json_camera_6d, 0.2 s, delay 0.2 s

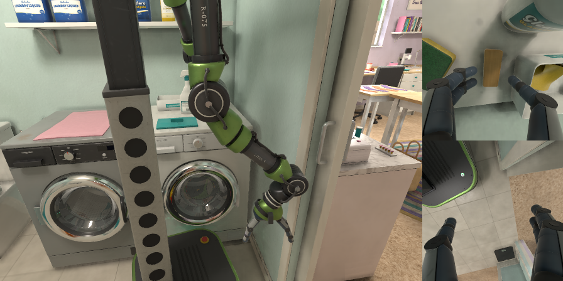R 191 326 763, 9 91 40, 100 -8 -5, 126, tips 0 -75 146, 12 74 147, -12 74 147. L -80 -289 1534, -12 91 39, -99 -9 -10, 53, tips 0 36 146, 12 -35 147, -12 -35 147. Base. Camera 1282, -2 -91 -41
{"right": {"position": [0.191, 0.326, 0.763], "rotation": [0.017, -0.404, 0.915, 0.996, -0.078, -0.053], "gripper": 0.126, "thumb": [0.000, -0.075, 0.146], "index": [0.012, 0.074, 0.147], "middle": [-0.012, 0.074, 0.147]}, "left": {"position": [-0.080, -0.289, 1.534], "rotation": [0.057, 0.401, -0.914, -0.991, -0.091, -0.102], "gripper": 0.053, "thumb": [0.000, 0.036, 0.146], "index": [0.012, -0.035, 0.147], "middle": [-0.012, -0.035, 0.147]}, "base": [0.000, 0.000, 0.000]}

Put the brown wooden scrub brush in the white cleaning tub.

{"right": {"position": [0.191, 0.326, 0.763], "rotation": [0.017, -0.405, 0.914, 0.996, -0.078, -0.053], "gripper": 0.126, "thumb": [0.000, -0.075, 0.146], "index": [0.012, 0.074, 0.147], "middle": [-0.012, 0.074, 0.147]}, "left": {"position": [-0.080, -0.281, 1.537], "rotation": [0.058, 0.402, -0.914, -0.991, -0.090, -0.102], "gripper": 0.054, "thumb": [0.000, 0.036, 0.146], "index": [0.012, -0.035, 0.147], "middle": [-0.012, -0.035, 0.147]}, "base": [0.000, 0.000, 0.000]}
